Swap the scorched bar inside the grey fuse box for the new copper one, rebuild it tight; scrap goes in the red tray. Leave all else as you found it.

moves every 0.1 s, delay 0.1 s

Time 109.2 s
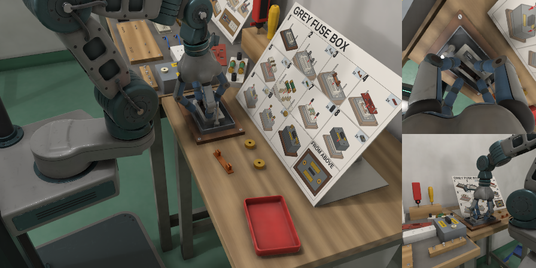C541 R499646450510599503532500405059t500462657i528500655m500540658r469500655e436561408

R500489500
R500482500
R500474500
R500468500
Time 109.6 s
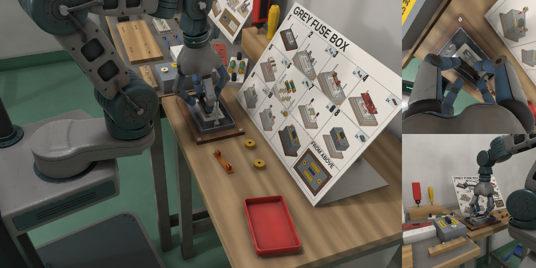C541 R499640450510599503532500405056t500463657i528500655m500538658r469500655e435562407

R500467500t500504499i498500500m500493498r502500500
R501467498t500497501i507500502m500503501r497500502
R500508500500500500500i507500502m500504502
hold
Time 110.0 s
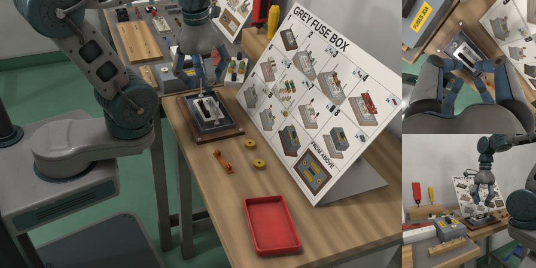C541 R500627450511599504532500405044t500467656i530500656m500531656r468500656e433562406

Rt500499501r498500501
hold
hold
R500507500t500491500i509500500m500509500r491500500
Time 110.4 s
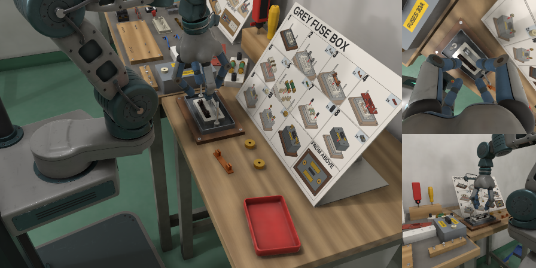C541 R499633450510599504532500405050t500465658i534500657m500534657r466500657e433562407

R500514500t500489500i511500500m500511500r489500500
R500519500m500510500r490500500
R500521500
R500522500
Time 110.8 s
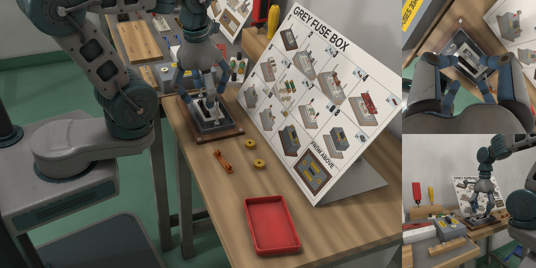C541 R499640450510599504532500405071t500455658i545500657m500545658r455500657e434562408

R500520500
R500516500
R500511500
R500505500
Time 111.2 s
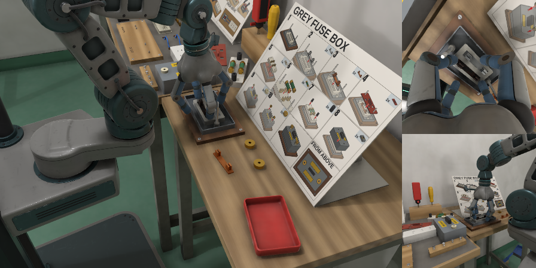C541 R499647450510599504532500405072t500454657i545500657m500545657r455500657e436561409

hold
hold
Rt500511500i489500500m500489500r511500500
R501502500t500503499i496500499m500496499r505500499
Rt500505499i493500499m500493499r507500499
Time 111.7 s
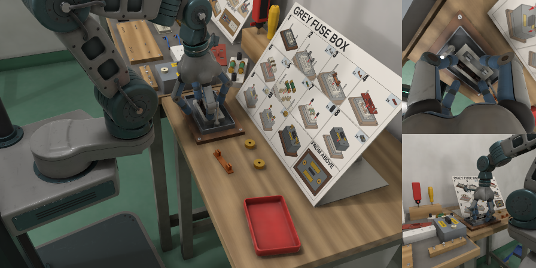C541 R499647450510599504532500405063t500460657i540500657m500541657r460500657e436561409

Rt500504499i494500498m500493498r506500498
Ri494500499m500493499
hold
hold
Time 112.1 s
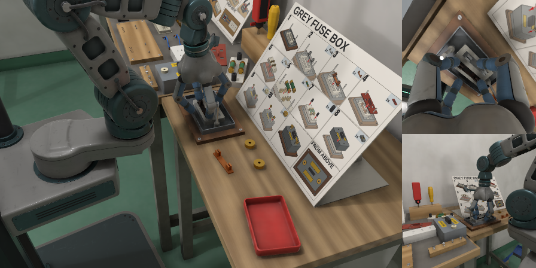C541 R500647450510599504532500405061t500460657i535500656m500540657r465500656e436561409

hold
R500500500
R500499500
R500496500
R500493500
R500492500
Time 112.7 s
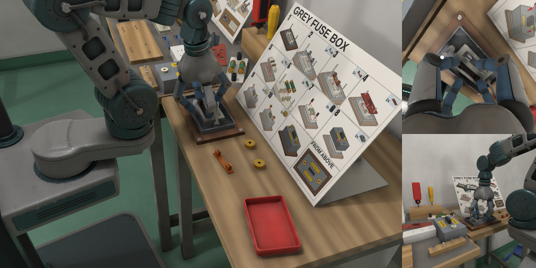C541 R500646450510599504532500405060t500460657i534500656m500540657r466500656e435561409

R500492500
hold
R500498500
hold
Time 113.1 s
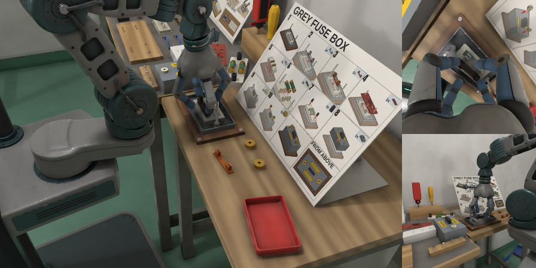C541 R500644450510599504532500405060t500460657i534500656m500540657r466500656e435561408

hold
R500492500
R500483500
R500473500
